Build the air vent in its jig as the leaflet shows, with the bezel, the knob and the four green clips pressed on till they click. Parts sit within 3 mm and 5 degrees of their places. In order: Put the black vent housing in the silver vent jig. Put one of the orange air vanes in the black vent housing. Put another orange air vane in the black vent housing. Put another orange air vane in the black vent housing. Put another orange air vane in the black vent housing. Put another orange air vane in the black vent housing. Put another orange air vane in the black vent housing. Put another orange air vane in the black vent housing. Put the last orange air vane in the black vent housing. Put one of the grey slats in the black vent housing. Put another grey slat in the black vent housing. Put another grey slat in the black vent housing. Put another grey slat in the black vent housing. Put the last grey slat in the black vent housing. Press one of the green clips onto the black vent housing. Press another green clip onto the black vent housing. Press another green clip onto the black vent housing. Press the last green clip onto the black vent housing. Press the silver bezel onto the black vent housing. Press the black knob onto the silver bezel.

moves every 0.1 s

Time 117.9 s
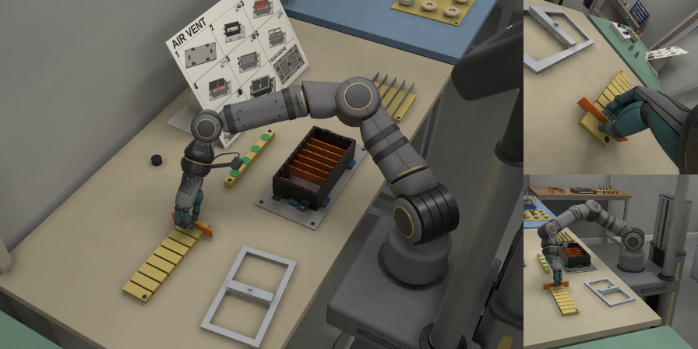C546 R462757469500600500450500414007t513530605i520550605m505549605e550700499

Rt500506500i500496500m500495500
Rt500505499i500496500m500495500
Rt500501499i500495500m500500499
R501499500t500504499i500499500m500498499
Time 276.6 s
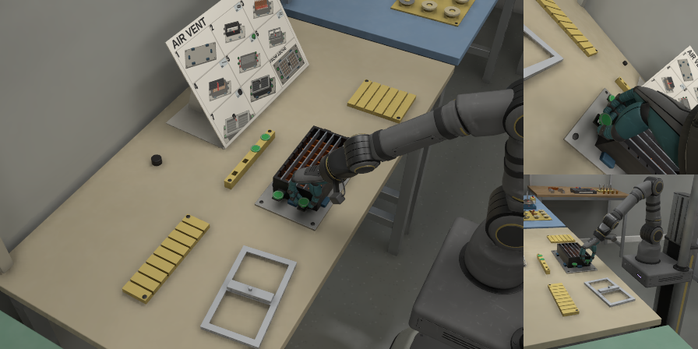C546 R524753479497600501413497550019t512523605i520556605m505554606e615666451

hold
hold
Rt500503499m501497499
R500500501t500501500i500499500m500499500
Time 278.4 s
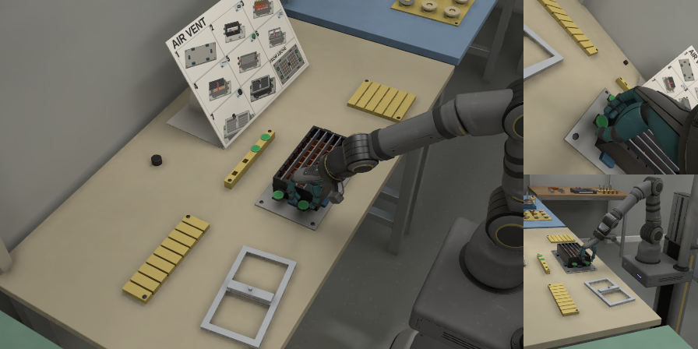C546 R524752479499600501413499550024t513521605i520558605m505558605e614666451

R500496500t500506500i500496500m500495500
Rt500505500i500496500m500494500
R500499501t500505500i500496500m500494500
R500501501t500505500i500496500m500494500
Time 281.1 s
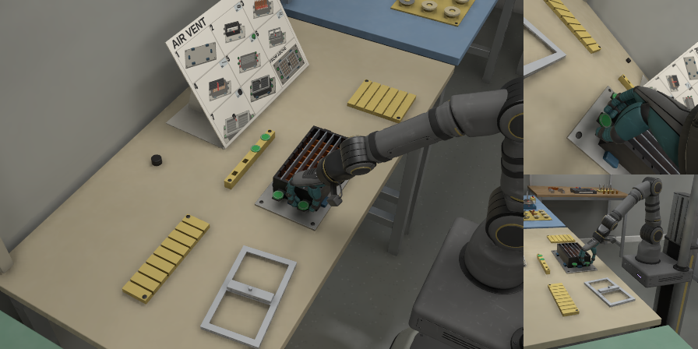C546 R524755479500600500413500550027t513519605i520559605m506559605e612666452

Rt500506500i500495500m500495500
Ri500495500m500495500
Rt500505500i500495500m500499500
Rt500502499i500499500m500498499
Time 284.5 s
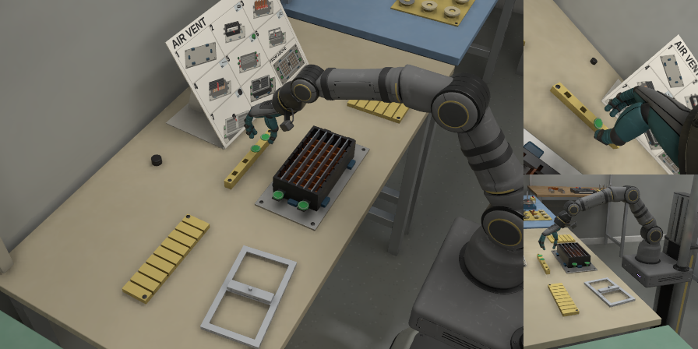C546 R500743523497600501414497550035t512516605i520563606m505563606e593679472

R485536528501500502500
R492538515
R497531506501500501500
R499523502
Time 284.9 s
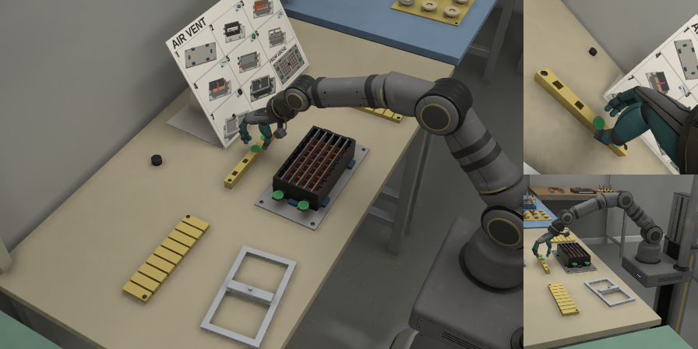C546 R497754528496600502414496550035t512516605i520563606m505563606e587686478

R500514500
R500508500
hold
hold
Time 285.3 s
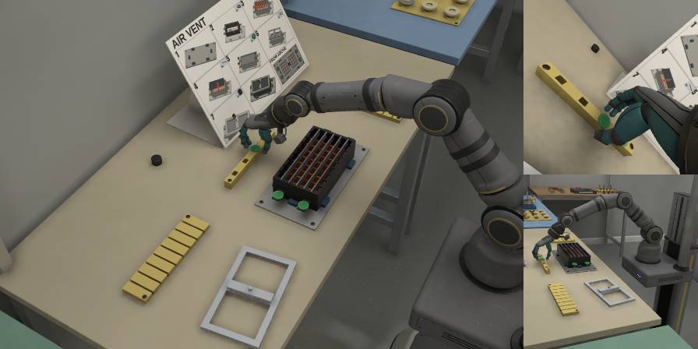C546 R497757528496600502414496550035t512516605i520563606m505563606e587687478

hold
hold
R501501500
R501502500t500504500i500496500m500496500
R501502500t500506500i500494500m500494500
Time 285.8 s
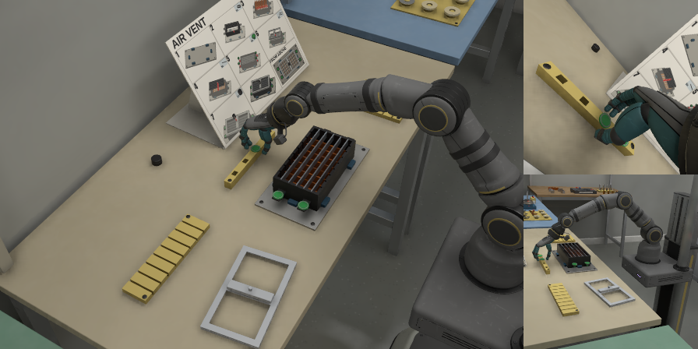C546 R497757528496600502414495550033t513516605i520562606m505562606e587687478

Ri500494500m501494500
R500501500t500505500i500493500m501494500
Rt500504500i500493500m500494500
Rt500504500i500497499m500498499
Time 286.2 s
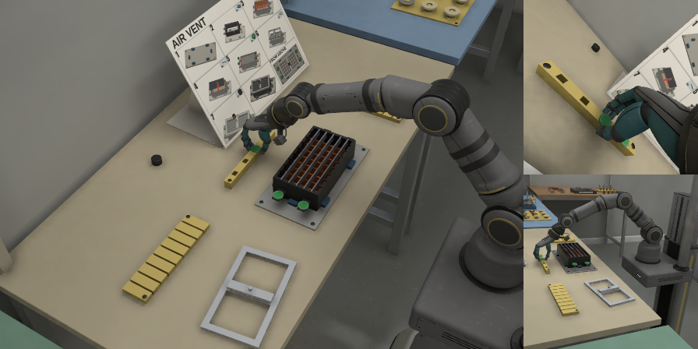C546 R497758528496600502414495550020t513522605i520555606m506555606e586687478

Rt500501500i500497499m500498499
Rt500504499i499496499m500497499
hold
Rm500497499
R501498500
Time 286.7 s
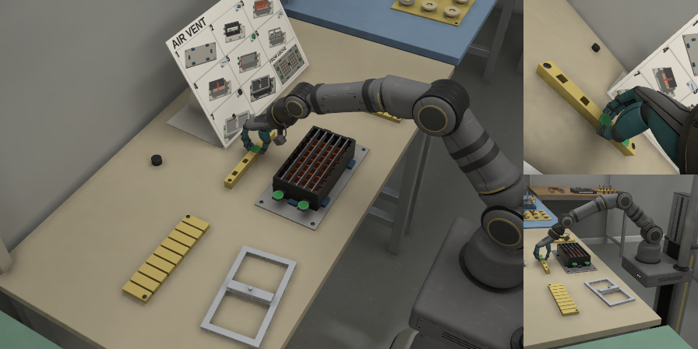C546 R497758528496600502414495550019t513523605i520555606m506555606e586687478

R501493500
R501485500
R501472500
R503462501
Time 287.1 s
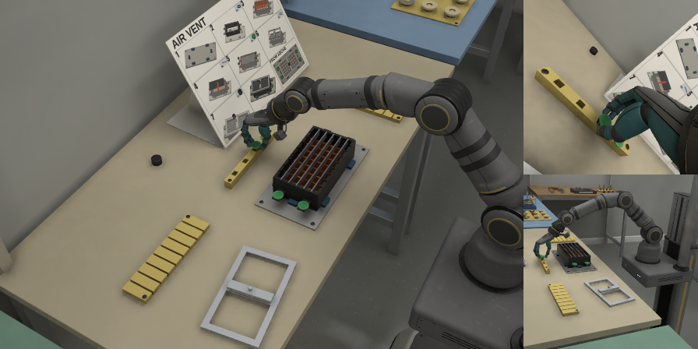C546 R497754528496600502414496550019t512522605i520554606m506555606e587686478

R516459505
R533463510
R551474515
R563485518499500499500
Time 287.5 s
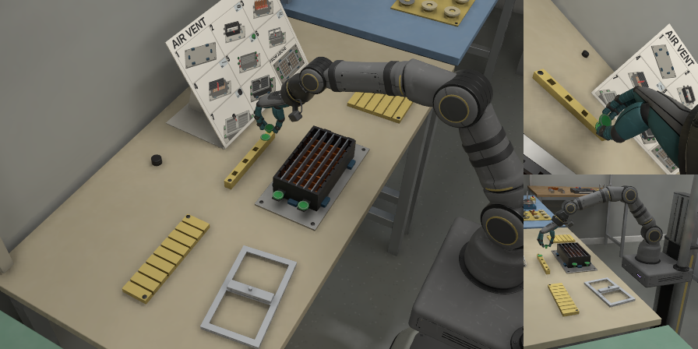C546 R505743530496600502414495550019t512522605i520554606m506554606e595679476

R569494520
R571498520
R571501520
R566505519
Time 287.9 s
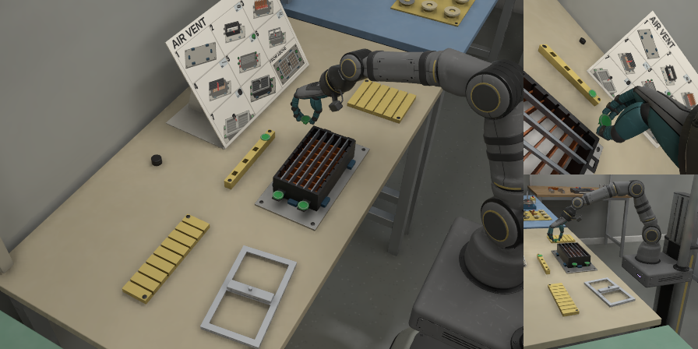C546 R527741536496600502414496550019t512522605i520554606m506554606e608673474

R550516515
R532526509
R516527505
R507522502
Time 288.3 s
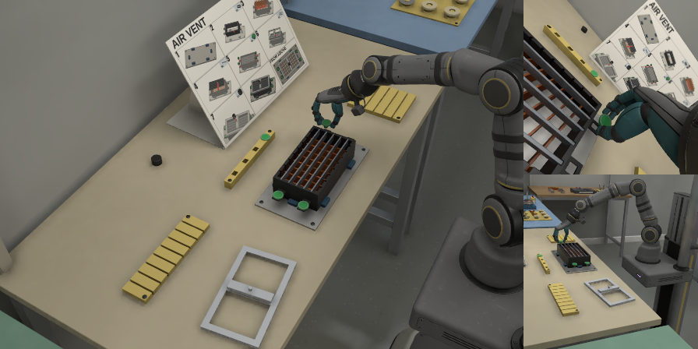C546 R540748540497600502414496550019t512522605i520554606m506555606e614671474

R502514501
R500509500
hold
hold
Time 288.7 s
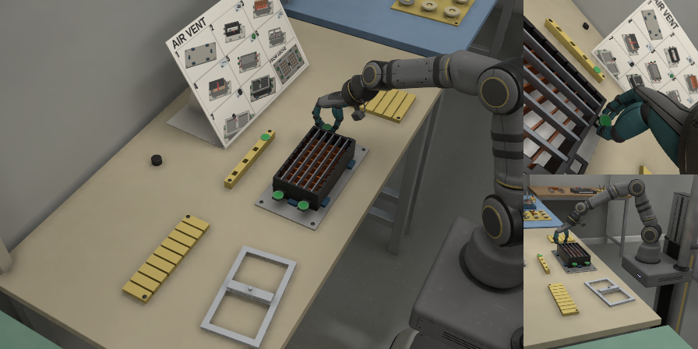C546 R540751540497600501414496550019t512522605i520554606m506555606e613672475

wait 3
R499500500500499500500
R499501501
R499502501
hold
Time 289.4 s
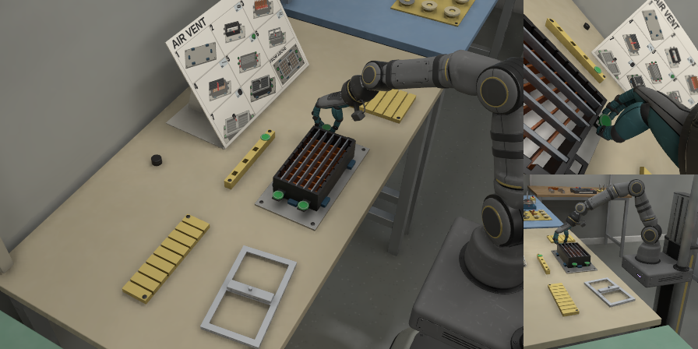C546 R540751540497600501413496550019t512522605i520554606m506555606e613672476

R499502500
R499502501
hold
hold
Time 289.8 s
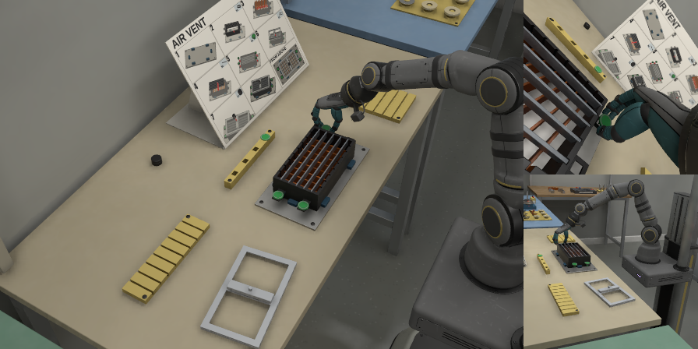C546 R540752540497600501413496550019t512522605i520554606m506555606e613673476

R500501500
R500502500
hold
hold
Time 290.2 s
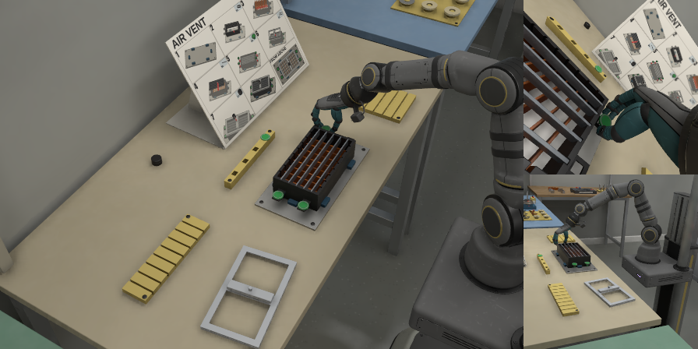C546 R540753540497600501413496550019t512522605i520554606m506555606e613673477

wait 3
Rt501502500i500499500m500499500
Rt501500500i500499500m500499500
R500500500t500499500i500501500m500501500
Rt500498500i500502500m500502500
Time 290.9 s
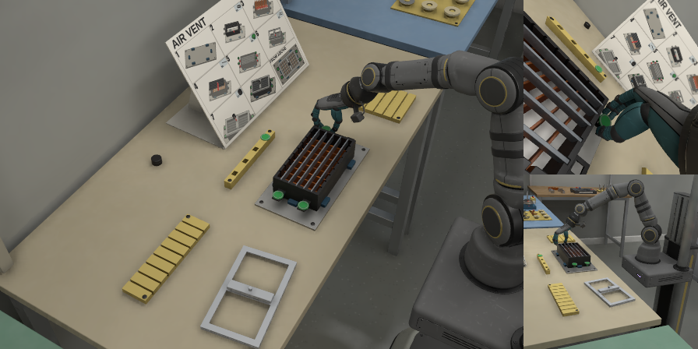C546 R540753540497600501413496550021t513521605i520554606m506555606e613673477

Rt500498500i500503500m500503500
Rt500497500i500503500m500503500
Rt500499500i500504500m500503500
hold
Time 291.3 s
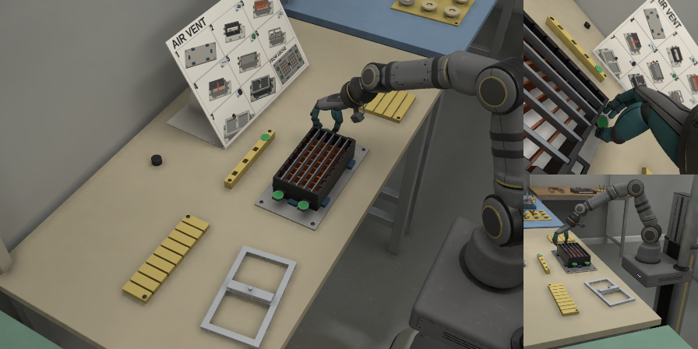C546 R540753540497600501413496550027t513518605i520558606m506558606e613673477

Ri500501499
hold
Rt500501500
Rm500500499
R500499500499500499500
R501498500498500497500
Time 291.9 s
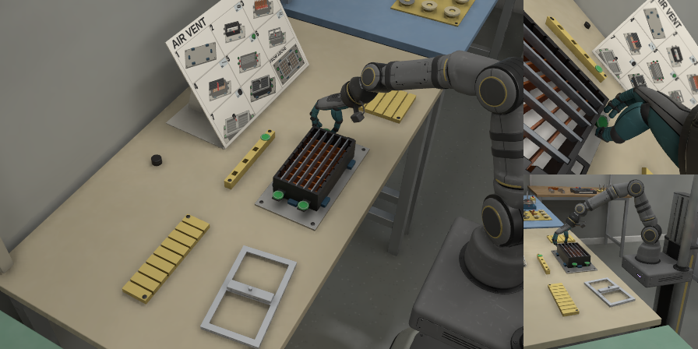C546 R540753540497600501413497550027t513519605i520559605m506559605e613673477

R501497500498500496500t500506499i500496500m500495500
R501496500
Rt500505500i500496500
Rt500503500i500496500m500495500
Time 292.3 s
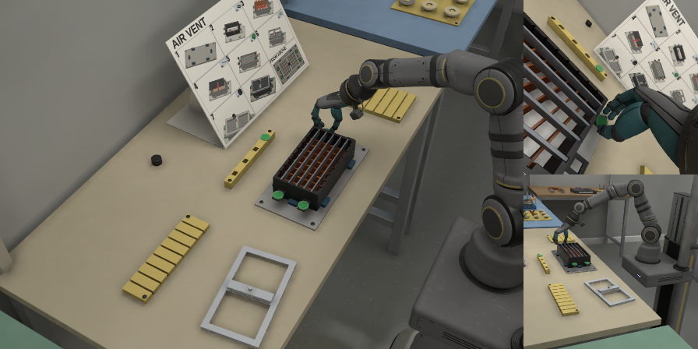C546 R540752540500600500413500550017t513525604i520555605m506554605e612673476

R500500501t500503500i500496500m500495500
R500502501t500504500i500495500m500495500
R500504500t500504500i500495500m500495500
R500505500t500504500i500495500
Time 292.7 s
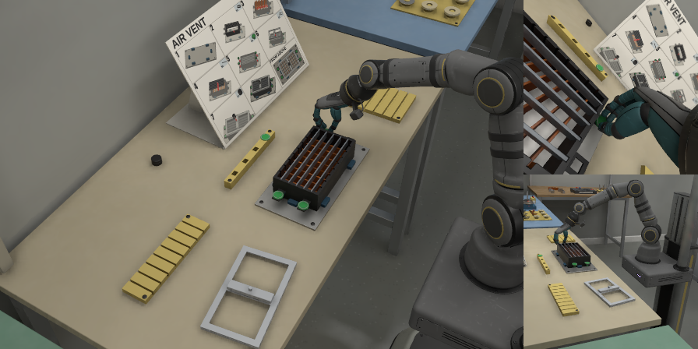C546 R540752540500600500413501550007t513529604i520549605m506548605e612673476

R500504500t500502500i500499500m500499500
Rt500506498i499497499m499497499
Rt501510497i499495498m499495498
R500499500t501510497
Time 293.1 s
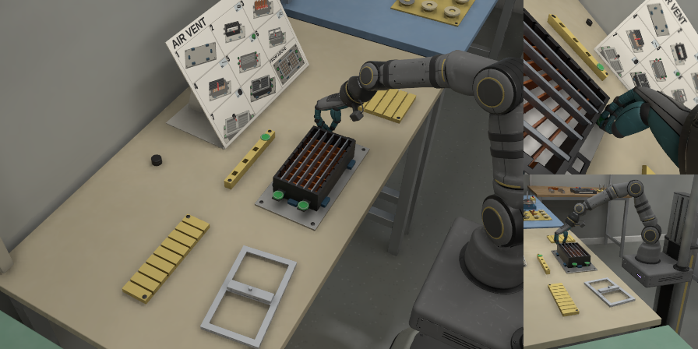C546 R541753540500600499413501550000t513532604i519545604m505544604e612673477

R499497501t501507497i500498499m500498499
R499497501t500498499i500506501m500506501
Rt499486502i501512502m501514502
Rt499484502i500513501m500515501
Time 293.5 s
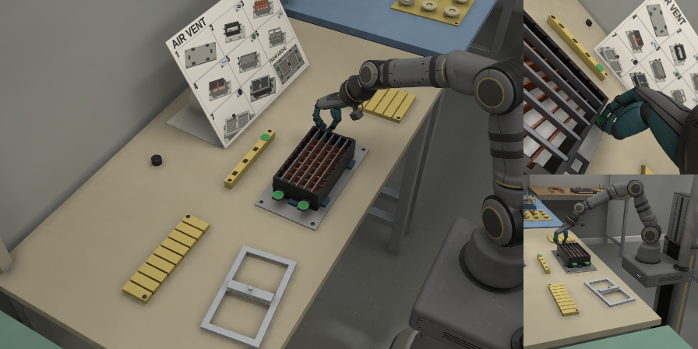C546 R540752540500600500413501550012t513528604i520553605m505552605e612673476

Rm500510501
hold
Ri500502500
hold
R500502500
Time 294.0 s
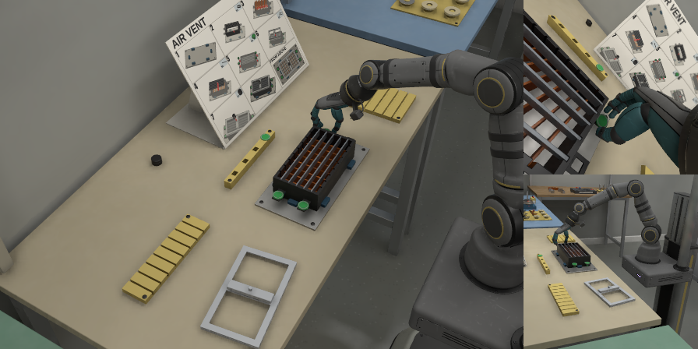C546 R540752540500600500413501550026t513520604i520559605m505559606e612673476

R500505500
R500507500
R499507501
R499505501
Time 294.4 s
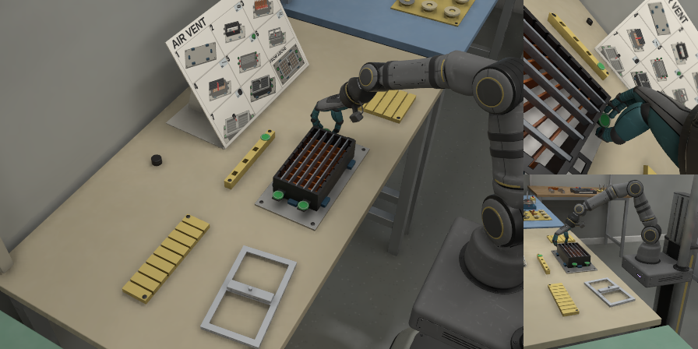C546 R540754540500600499413501550027t513520604i520559605m505559606e612673477

hold
R500501500
hold
Rt500505500i500496500m500494500
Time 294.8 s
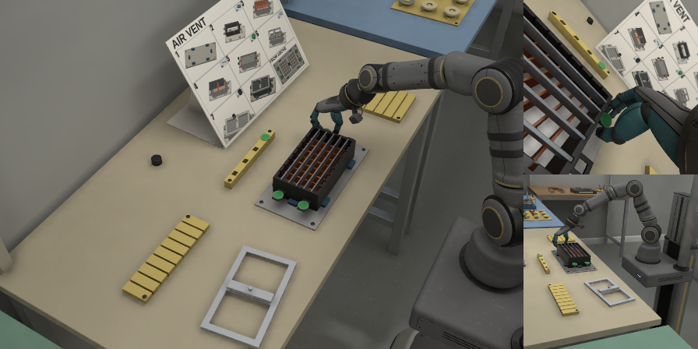C546 R540755540500600499413501550027t513520604i520559605m505559606e612673477

hold
Ri500496500m500494499
Rt500499500m500500499
Rt500504499m500497499
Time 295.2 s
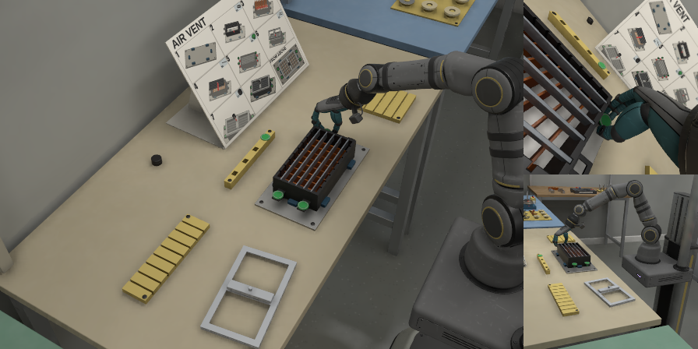C546 R540755540500600500413501550019t513523605i520555605m505554605e612673477

R500498500t501508498i500497499m500496499
Rt501511497i500496498m500494498
hold
Ri499495499m500494498
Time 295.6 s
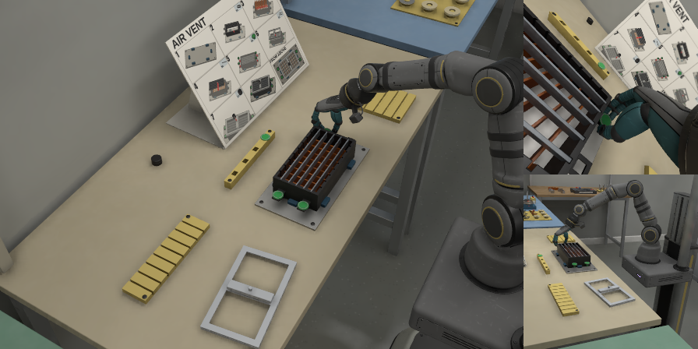C546 R540755540500600500413501550018t513524604i520555605m505554605e612673477

hold
hold
Rt500505499i500498499m500497499
R500499500t500501500i500500499m500499500
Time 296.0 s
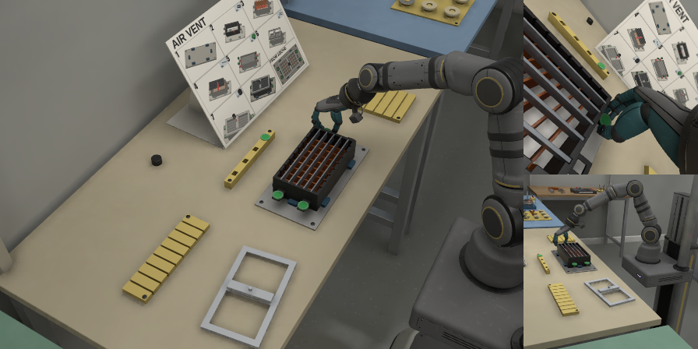C546 R540754540500600500413501550019t513523604i520555605m505554606e612673477

Rt500499500i500501500m500501500
Rt500499500i500502500m500502500
Rt500498500i500502500m500502500
hold
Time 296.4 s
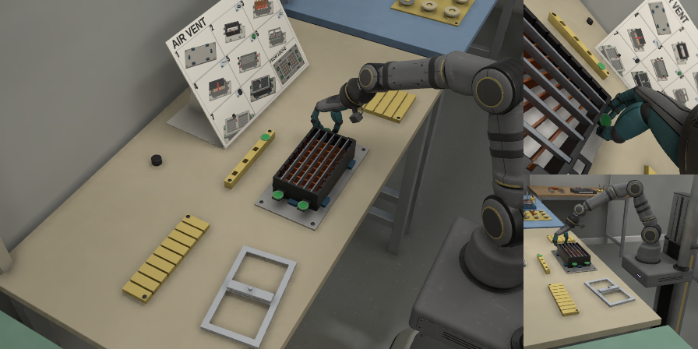C546 R540754540500600500413501550023t513521604i520557605m505557606e612673477

hold
R500500501i500499500m500502499
R500498501t500499500i500501500
R500494501
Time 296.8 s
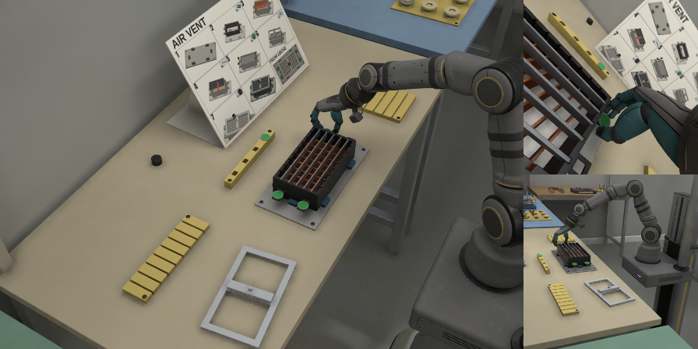C546 R540754540500600500413501550025t513520604i520558605m505558605e612673477

R500491500t500505500i500497501m500495500
R500492500m500496500
R500494500t500505500i500496500m500495500
Rt500504500i500494500m500495500
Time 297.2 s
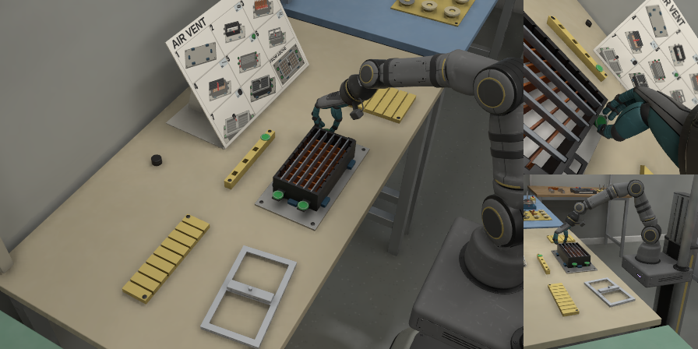C546 R540752540500600500413500550016t513525604i520554605m505554605e612673476

R500500500t500504500i500494500
R500503500t500504500i500494500m500495500
R500505500t500504500m500496500
R500506501t500502499i499498499m500499499
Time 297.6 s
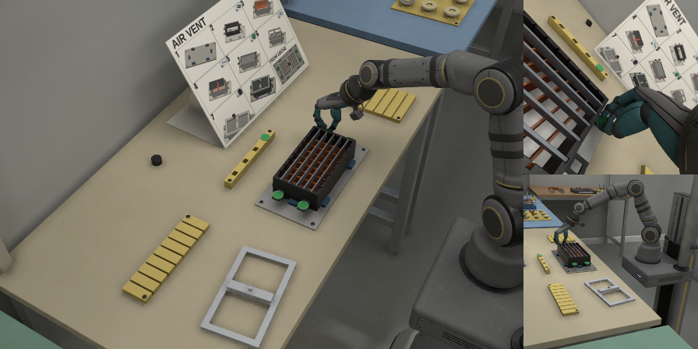C546 R540753540500600500413501550005t513530604i520548606m505548605e612673476

R500505501t500506498i499496499m500497499
Rt500501500i500499500m500499500
R500501500t500503500i500498500m500498500
R500499500t501506498i499497499m500497499
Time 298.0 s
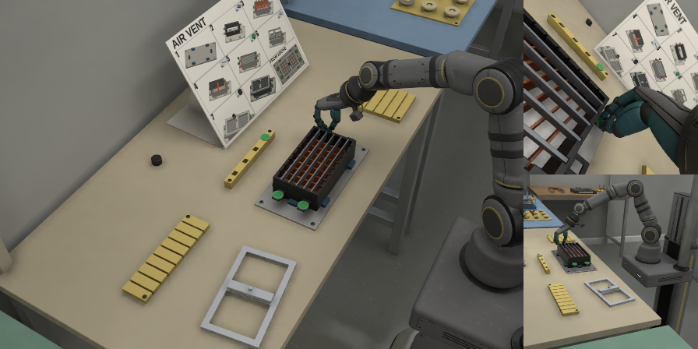C546 R540753540500600500413500550000t513533604i520546605m505546605e612673477

R500497500t501504498i499498499m500499499
Rt500496500i500505500m500505500
Rt499486502i501512501m500512501
Rt499484502i501513501m500513501
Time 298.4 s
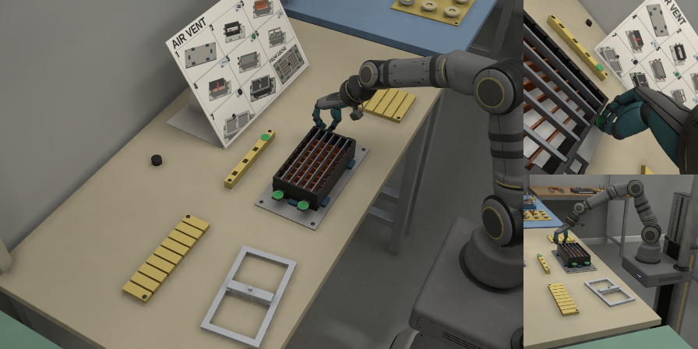C546 R540752540500600500413501550012t513528604i520553605m505553605e612673476

Rm500509501
hold
Rt500498500i500502500
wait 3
R500502500
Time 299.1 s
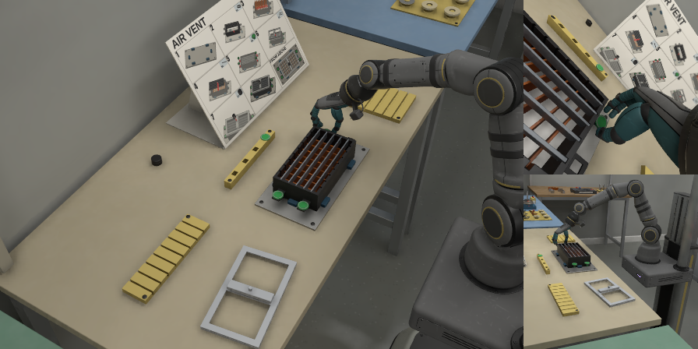C546 R540752540500600500413501550027t512519604i520559606m505559605e612673476

R500505500
R500507500
R500507500
R500505500
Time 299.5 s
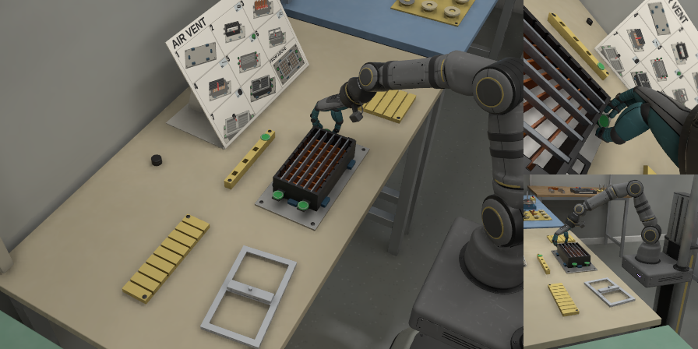C546 R540754540500600499413501550027t512519604i520559606m505559605e612673477

hold
hold
hold
Rt500505500i500494500m500495500
hold
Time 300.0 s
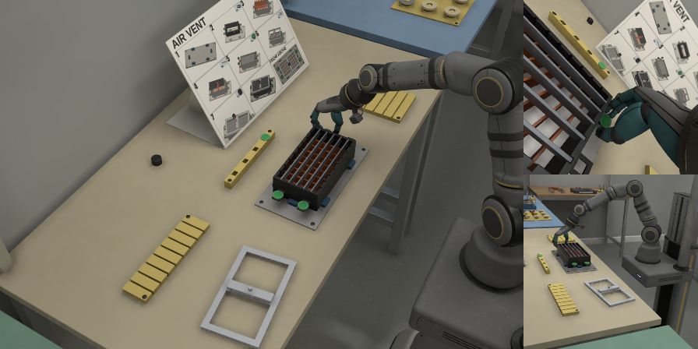C546 R540755540500600499413501550025t512520604i520558606m505558605e612673477

Rt500505500i500494500m500495500
Rt501500500i500498500m500499500
Rt501504499i499497499m500498499
Rt501508498i499495498m500496498
Rt501511497i499494498m500495498
hold
Ri499493498m500495498
R500498501
hold
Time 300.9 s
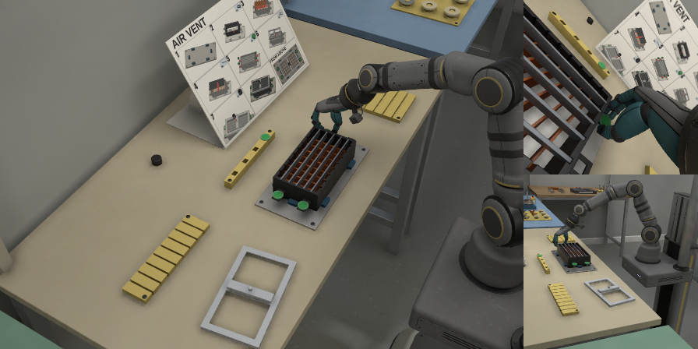C546 R540755540500600499413501550018t513524604i521554605m506555605e612673477

Rt500510497
R500498500
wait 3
R500500500t500507498i499495499m499496499
Rt500502500i500498500m500499500
Rt500499500i500501500m500501500
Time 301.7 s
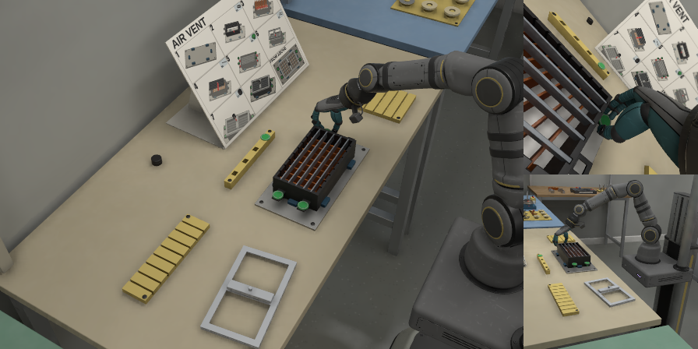C546 R540755540500600500413501550019t513523604i521555606m505555605e612673477

R500498501t500499500i500501500
R500492500t500498500i500502500m500502500
R499483500t500501500i500499500m500499500
R497471500t500498500i500504500m500503500
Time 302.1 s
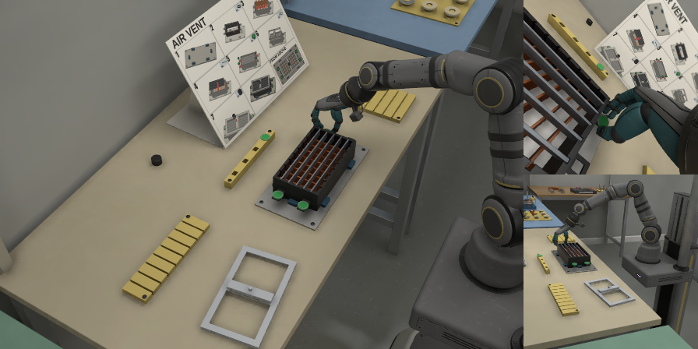C546 R540753540500600500413501550022t513522604i521556606m506557605e612673476

R491462500t500494500i499507500m500506500
R474466499
R456477497501500501500
R441489496501500502500
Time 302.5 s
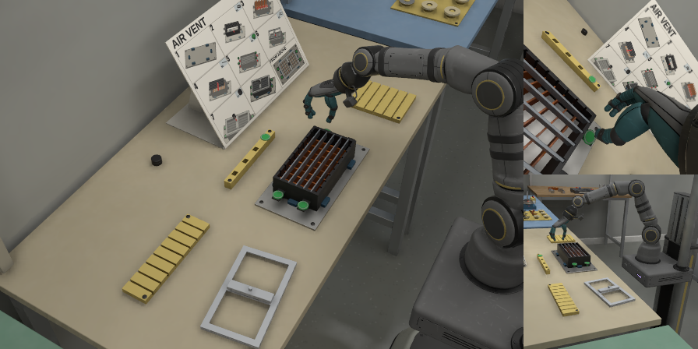C546 R534742539500600500413500550033t512517604i520563606m506562605e610673475

R434496496t500499500
R432500496501500503500
R434505496502500503500
R446518496
